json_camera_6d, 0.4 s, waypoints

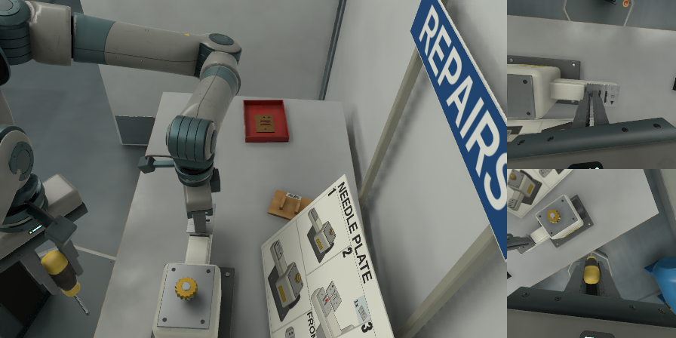R -285 159 614, -4 66 75, -65 55 -52, 29. L -115 118 882, -5 65 75, -19 -75 64, 8. Base. Camera 870, 4 -66 -75
{"right": {"position": [-0.285, 0.159, 0.614], "rotation": [0.756, 0.513, -0.406, -0.653, 0.550, -0.521], "gripper": 0.029}, "left": {"position": [-0.115, 0.118, 0.882], "rotation": [-0.980, 0.117, -0.161, -0.193, -0.747, 0.636], "gripper": 0.008}, "base": [0.000, 0.000, 0.000]}

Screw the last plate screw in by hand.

{"right": {"position": [-0.285, 0.159, 0.614], "rotation": [0.756, 0.513, -0.406, -0.653, 0.549, -0.522], "gripper": 0.000}, "left": {"position": [-0.116, 0.118, 0.882], "rotation": [-0.857, -0.411, 0.311, 0.514, -0.630, 0.582], "gripper": 0.005}, "base": [0.000, 0.000, 0.000]}
